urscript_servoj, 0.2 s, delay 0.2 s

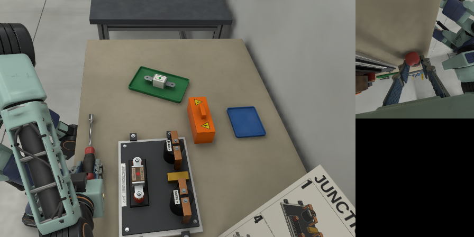R joints 41 62 -21 66 36 110 14, 380 -271 26, -14 81 -57, -98 -17 0, 33. Torso joints 297. Camera 555 -620 674, 7 63 -77, 100 0 9
servoj([0.7166, 1.0757, -0.3594, 1.1500, 0.6290, 1.9148, 0.2490])
rq_move(193)
set_torso([0.297])

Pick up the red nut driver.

servoj([0.7173, 1.0725, -0.3594, 1.1481, 0.6283, 1.9191, 0.2510])
rq_move(254)
